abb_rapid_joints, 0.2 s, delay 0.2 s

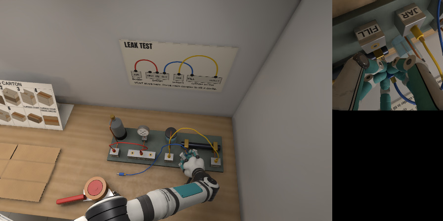R joints 47 74 60 61 60 -124, 671 -371 121, 60 47 -64, 50 40 77, 14, tips 0 -13 142, 9 -4 140, 13 9 143, -13 9 143, -9 -3 140. Torso joints 788. Base. Camera 337 -389 1069, 49 19 -85, 37 -93 0
MoveAbsJ [46.9,74.0,59.7,61.5,60.5,-124.3], vmax, fine, tool0;
g_MoveTo 14.2;
Set_thumb [0.0,-13.2,141.7];
Set_index [9.4,-3.5,139.9];
Set_middle [13.1,9.3,142.7];
Set_ring [-13.0,9.3,142.5];
Set_little [-9.2,-3.2,139.6];
Set_torso [787.7];
Set_base [0.0,0.0,0.0];

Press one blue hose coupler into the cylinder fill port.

MoveAbsJ [46.9,74.4,59.4,62.0,60.5,-124.5], vmax, fine, tool0;
g_MoveTo 0.5;
Set_thumb [0.0,-11.2,140.9];
Set_index [6.0,-1.5,138.4];
Set_middle [3.5,5.0,138.1];
Set_ring [-3.4,4.9,137.9];
Set_little [-6.8,-2.6,138.9];
Set_base [0.0,-0.2,0.0];
